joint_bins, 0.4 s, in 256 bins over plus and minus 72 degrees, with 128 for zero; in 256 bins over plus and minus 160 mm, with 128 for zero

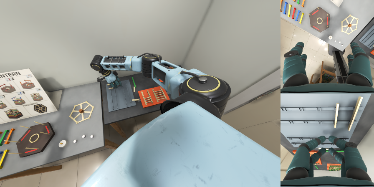R joints 65 29 -75 64 64 -100 64, 530 -260 873, -19 -25 -95, 86 -52 -4, 6, tips 18 -11 131, 19 11 131, -19 11 131, -19 -11 131. L joints 98 40 -70 76 -90 115 -53, 534 249 1180, 0 0 -100, 0 -100 0, 112, tips 19 66 131, 19 -66 131, -19 -66 131, -19 66 131. Torso joints 743. Base. Head -47 57. Camera 104 -51 1430, 38 -40 -84, -73 -69 0

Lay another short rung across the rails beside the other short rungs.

128 116 127 108 125 134 122 14 128 128 128 128 128 128 128 128 128 128 128 128 128 128 128 128 128 128 128 255 128 128 128 128 128 128 128 128 128 128 128 128 128 128 128 128 128 128
